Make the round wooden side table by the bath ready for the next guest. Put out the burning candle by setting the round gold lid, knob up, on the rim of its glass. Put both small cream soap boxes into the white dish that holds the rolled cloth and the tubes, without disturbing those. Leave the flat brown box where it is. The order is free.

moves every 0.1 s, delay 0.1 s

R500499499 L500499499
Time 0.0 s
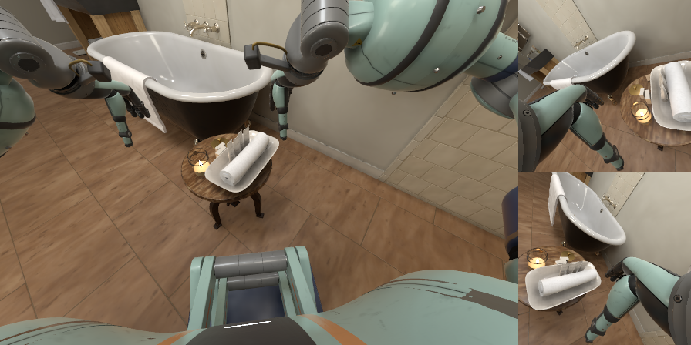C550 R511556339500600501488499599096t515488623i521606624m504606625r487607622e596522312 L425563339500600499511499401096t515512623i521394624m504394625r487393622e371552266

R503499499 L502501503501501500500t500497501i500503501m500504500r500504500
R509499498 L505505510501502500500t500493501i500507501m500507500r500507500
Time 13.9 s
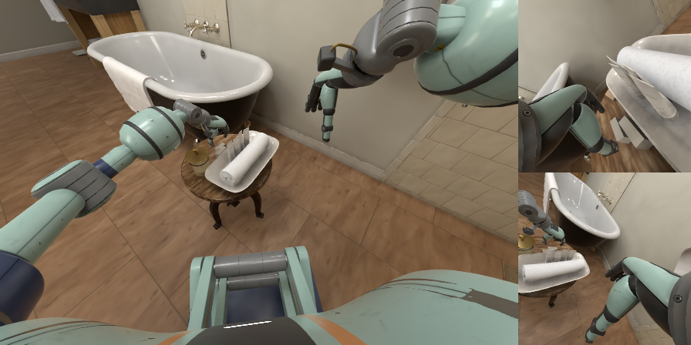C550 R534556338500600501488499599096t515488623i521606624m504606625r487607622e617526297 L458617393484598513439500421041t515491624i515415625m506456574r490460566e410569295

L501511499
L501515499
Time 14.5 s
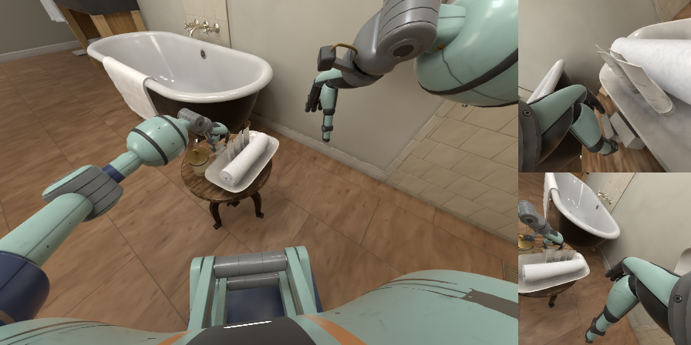C550 R534556338500600501488499599096t515488623i521606624m504606625r487607622e617526297 L458626394484598513439500421037t515489624i515418626m506456574r490460566e413572294

L500502498t500497500i500505500
Lt500497500i500505500
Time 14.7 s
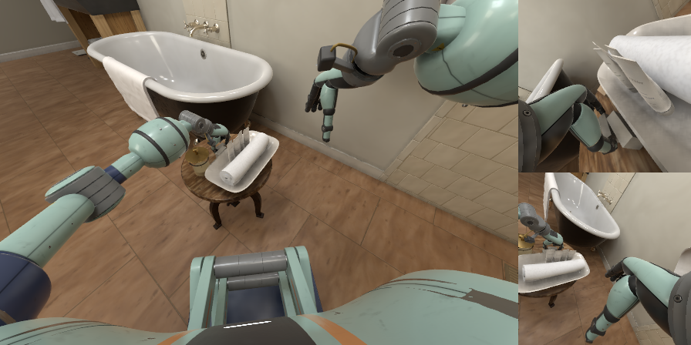C550 R534556338500600500488499599096t515488623i521606624m504606625r487607622e617526297 L458627394484598513439500421034t515487624i515420626m506456574r490460566e413573294

Lt500497500i500505500
Lt500496500i500505500
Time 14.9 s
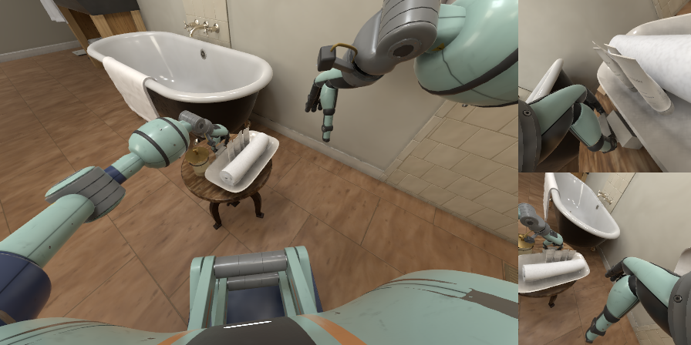C550 R534556338500600501488499599096t515488623i521606624m504606625r487607622e617526297 L458627394484598513439500421030t515485624i515424626m506456574r490460566e413573294

Lt500496500i500506500
Li500504499
Lt501492499i501509498m500500498r500500498
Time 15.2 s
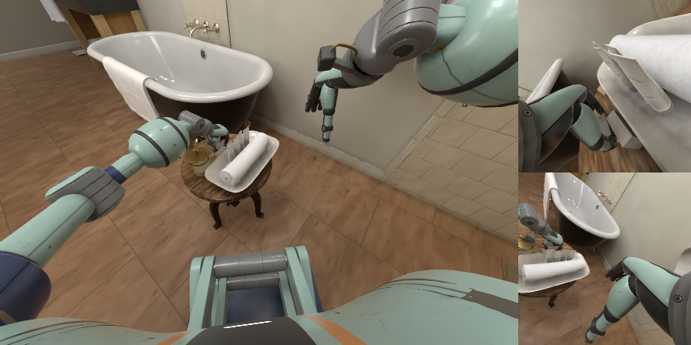C550 R534556338500600501488499599096t515488623i521606624m504606625r487607622e617526297 L458627394484598513439500421028t515485625i515426626m506456574r490460566e413573294

Lt501486498i502513497m500500497r500500497
Lt501485497i502513497m500500497r500500497
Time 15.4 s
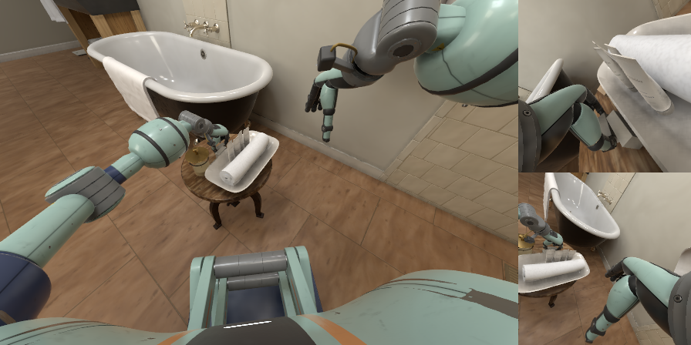C550 R534556338500600501488499599096t515488623i521606624m504606625r487607622e617526297 L458627394484598513439500421028t515484625i515427625m506456573r490460565e413573294

L500497498t501484497i502515497m500500497r500500497
L500489499i501515497m500500497r500500497
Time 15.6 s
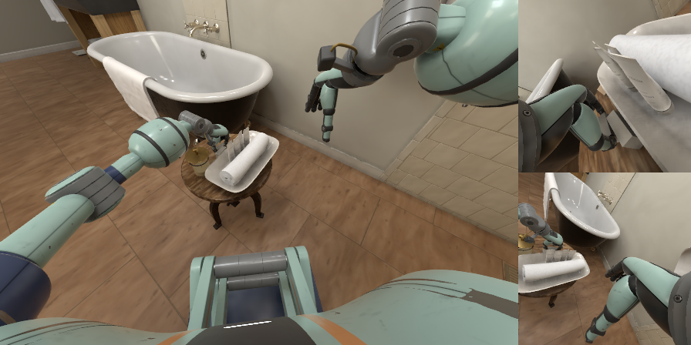C550 R534556338500600500488499599096t515488623i521606624m504606625r487607622e617526297 L458627394484598513439500421027t515483624i516427625m506456571r490460563e413573294

L499480499m500500497r500500497
L498467499m500500497r500500497
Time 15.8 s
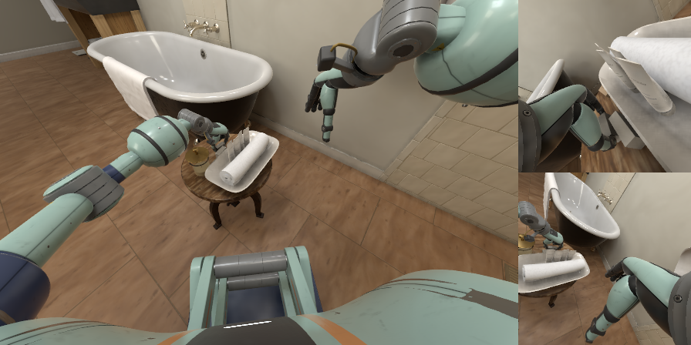C550 R534556338500600500488499599096t515488623i521606624m504606625r487607622e617526297 L458624394484598513439500421027t515483624i515427625m506456569r490460561e413572294

L497456500
L499450499m500500497r500499497
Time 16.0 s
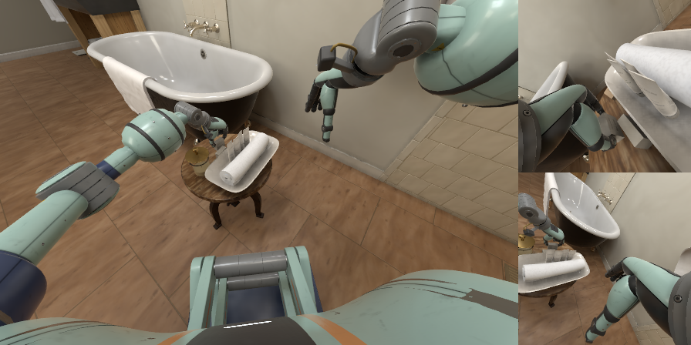C550 R534556338500600500488499599096t515488623i521606624m504606625r487607622e617526297 L457617394484598513439500421027t515483624i515427625m506456567r490460559e411570295

L503449497
L515453493499498500500m500500497
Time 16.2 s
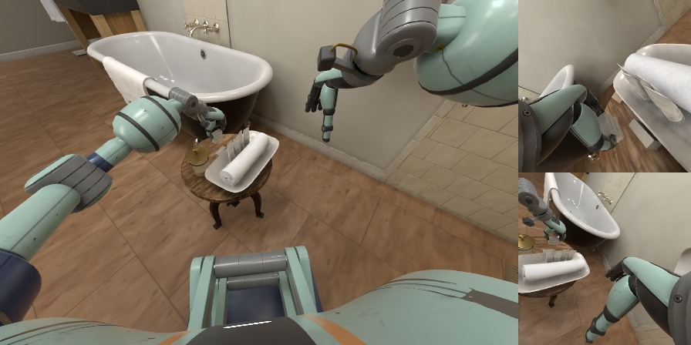C550 R534556338500600500488499599096t515488623i521606624m504606625r487607622e617526297 L457606394484598513439500421027t515483624i515427625m506456566r490459558e410566296

L528461488499497500500m500499498r500499499e512483511
L539470485500497500500
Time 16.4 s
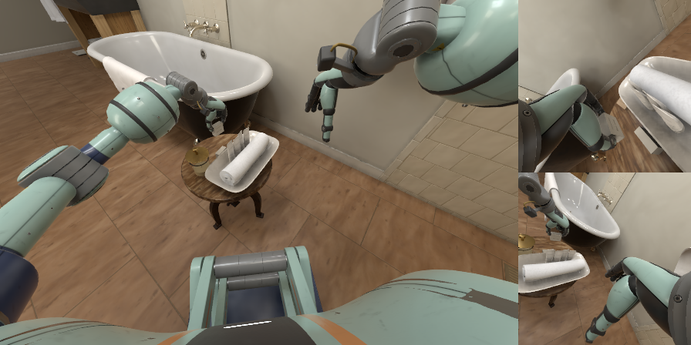C550 R534556338500600501488499599096t515488623i521606624m504606625r487607622e617526297 L461597392484598512441500420027t515483624i515427625m506456564r490459557e410562297

L544477483500497500500
L545481482500497500500m500499499r500499499
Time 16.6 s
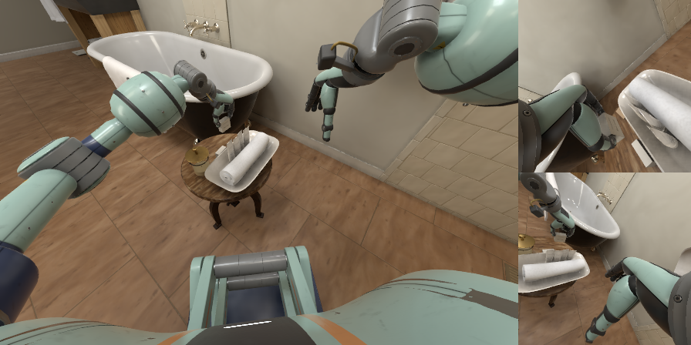C550 R534556338500600500488499599096t515488623i521606624m504606625r487607622e617526297 L470591389483598512442500418027t515483624i515427625m506455563r490458556e412559299

L546482482500497500500
L546481482499497500500
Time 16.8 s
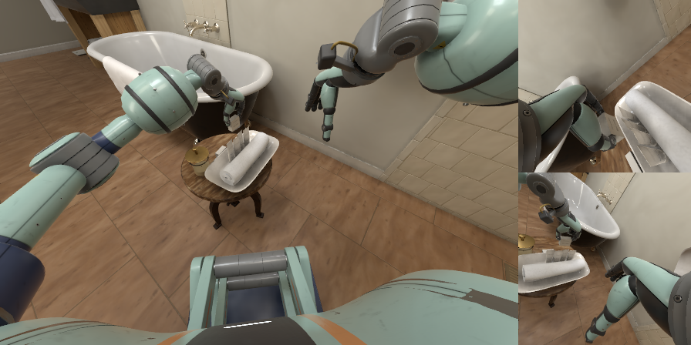C550 R534556338500600501488499599096t515488623i521606624m504606625r487607622e617526297 L480587386483598512444500417027t515483624i515427625m506455563r490457556e416557301

L545484482499497500500
L543496483500497500500
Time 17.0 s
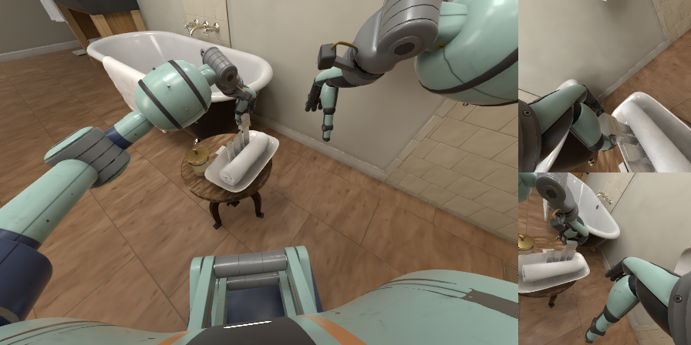C550 R534556338500600501488499599096t515488623i521606624m504606625r487607622e617526297 L490583382483598511446500416027t515483624i515427625m506455563r490457556e422556303

L539512485500497500500e528506503
L525531489e518514499
